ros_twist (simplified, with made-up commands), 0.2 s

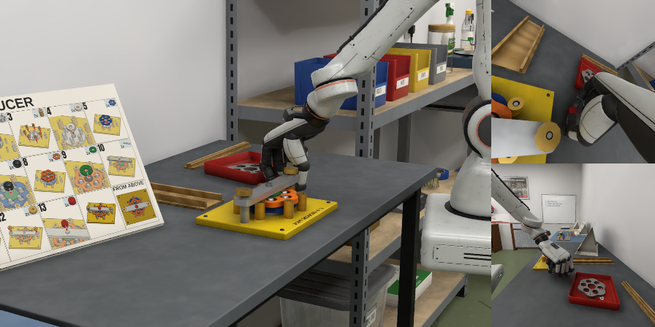R 498 -54 1, -1 0 -100, 79 -62 -1, 5, tips 25 47 154, 25 85 157, 9 61 96, -14 57 86, -30 57 78. Base. Camera 159 1693 501, 23 -94 -24, -97 -24 0

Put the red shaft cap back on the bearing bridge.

twist: {linear: {x: 0.000, y: 0.001, z: 0.005}, angular: {x: 0.00, y: 0.00, z: 0.00}}
gripper: {position: 0.000}
thumb: {thumb_x: 0.000, thumb_y: 0.000, thumb_z: 0.000}
index: {index_x: 0.000, index_y: 0.000, index_z: 0.000}
middle: {middle_x: 0.000, middle_y: 0.000, middle_z: -0.014}
ring: {ring_x: 0.003, ring_y: 0.003, ring_z: -0.013}
little: {little_x: -0.004, little_y: 0.005, little_z: -0.015}
cmd_vel: {linear: {x: 0.000, y: 0.000}, angular: {z: 0.00}}
